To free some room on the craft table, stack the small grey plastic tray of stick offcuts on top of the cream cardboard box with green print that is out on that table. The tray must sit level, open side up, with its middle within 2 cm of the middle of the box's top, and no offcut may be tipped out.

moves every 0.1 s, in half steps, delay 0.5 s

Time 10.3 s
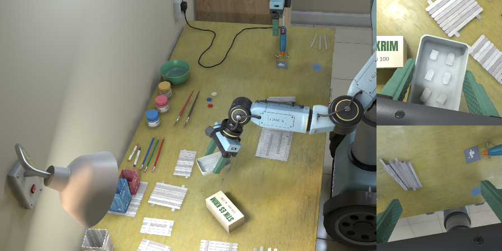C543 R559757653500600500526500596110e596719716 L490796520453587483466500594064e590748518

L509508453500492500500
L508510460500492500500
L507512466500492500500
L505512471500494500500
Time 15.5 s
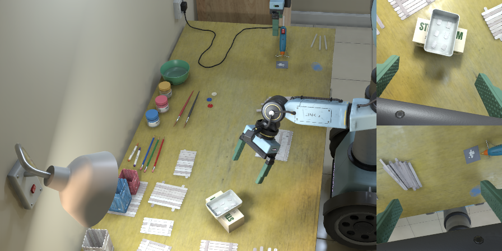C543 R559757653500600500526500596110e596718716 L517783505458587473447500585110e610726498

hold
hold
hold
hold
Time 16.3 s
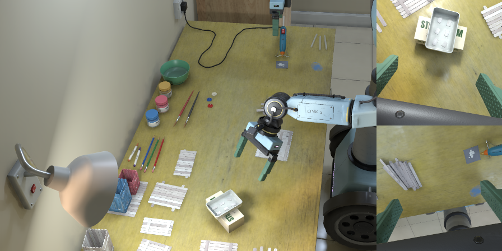C543 R559757653500600500526500596110e596718716 L517783505458587474447500585110e611724498

hold
hold
hold
hold
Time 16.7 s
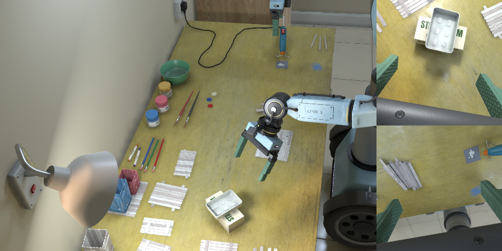C543 R559757653500600500526500596110e596718716 L517783505458587474447500585110e611724498

done
